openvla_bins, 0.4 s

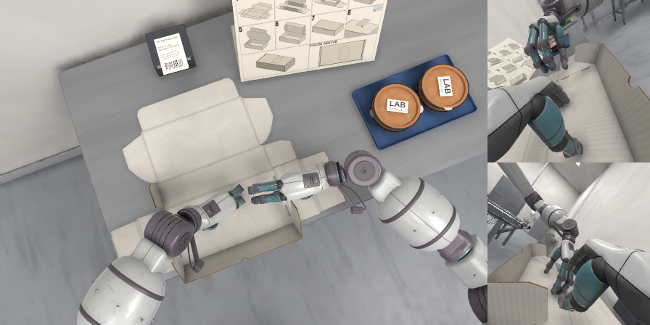R 63 87 982, -62 23 75, -77 2 -64, 59, tips 21 19 153, 30 97 155, 6 98 154. L -61 138 1049, 0 16 99, -78 61 -10, 94, tips 21 -1 153, 30 -115 155, 6 -115 154. Base. Camera 1079, 0 -18 -98

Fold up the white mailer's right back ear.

155 67 152 129 145 141 99 128 130 128 128 125 128 128 125 128 128 128 128 128 128 128 169 127 131 127 128 128 128 129 129 127 128 128 128
